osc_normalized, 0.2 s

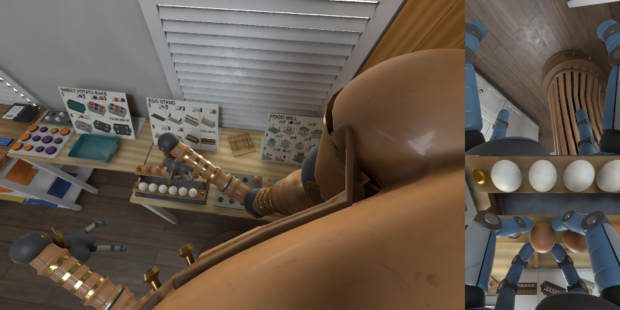R 554 -51 127, 0 0 -100, 100 6 0, 47, tips 0 -33 178, 34 -1 178, 0 34 178, -33 -1 178. L 435 418 131, 0 0 -100, 86 -50 0, 195, tips 0 110 179, 110 0 179, 0 -110 179, -110 0 179. Base. Camera 90 -36 990, 42 -28 -86, -56 -83 0

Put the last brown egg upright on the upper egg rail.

[-0.011, -0.012, 0.139, 0.009, -0.023, 0.000, 0.49, 0.000, 0.000, 0.000, 0.000, 0.000, 0.000, 0.000, 0.004, 0.006, -0.008, 0.001, 0.006, 0.000, 0.000, 0.000, 0.000, 0.000, 0.000, -1.00, 0.000, 0.000, 0.000, 0.000, 0.000, 0.000, 0.000, 0.000, 0.000, 0.000, 0.000, 0.000, 0.000, 0.000, 0.000]
